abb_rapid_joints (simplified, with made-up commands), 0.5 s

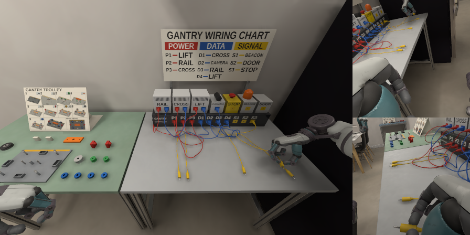R joints 80 74 -72 79 134 -87 -55, 542 -497 70, -55 26 -80, 44 90 0, 0, tips 24 42 133, 28 69 136, 8 56 78. L joints 105 115 -97 134 122 -61 -49, 301 409 144, -22 -14 -97, -51 86 -1, 12, tips 24 -35 133, 26 -81 136, 9 -54 93. Torso joints 477. Base. Head 0 37. Camera 204 0 604, 80 0 -60, 0 -100 0
T_ROB_R: MoveAbsJ [80.5,74.5,-72.2,79.5,133.8,-86.8,-55.2], v10, fine, tool0;
T_ROB_R: g_MoveTo 0.1;
T_ROB_R: Set_thumb [24.5,42.4,132.8];
T_ROB_R: Set_index [28.2,69.3,135.7];
T_ROB_R: Set_middle [8.4,56.4,78.5];
T_ROB_L: MoveAbsJ [105.0,115.0,-96.6,134.0,121.6,-60.6,-49.3], v10, fine, tool0;
T_ROB_L: g_MoveTo 11.9;
T_ROB_L: Set_thumb [24.2,-35.2,133.5];
T_ROB_L: Set_index [26.0,-81.2,135.5];
T_ROB_L: Set_middle [8.8,-54.0,92.7];
Set_torso [477.3];
Set_base [0.0,0.0,0.0];
Set_head [0.0,37.1];

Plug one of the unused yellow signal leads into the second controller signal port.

T_ROB_R: MoveAbsJ [79.6,76.0,-71.5,80.6,135.7,-82.4,-52.1], v30, fine, tool0;
T_ROB_R: g_MoveTo 0.0;
T_ROB_R: Set_thumb [26.3,51.4,129.2];
T_ROB_R: Set_index [29.2,60.2,131.2];
T_ROB_R: Set_middle [8.4,56.1,78.3];
T_ROB_L: MoveAbsJ [104.9,115.0,-96.5,134.0,121.6,-60.6,-49.3], v10, fine, tool0;
T_ROB_L: Set_thumb [24.1,-35.3,133.5];
T_ROB_L: Set_middle [8.8,-54.0,92.8];
Set_base [0.2,0.0,0.0];
Set_head [-0.2,37.1];
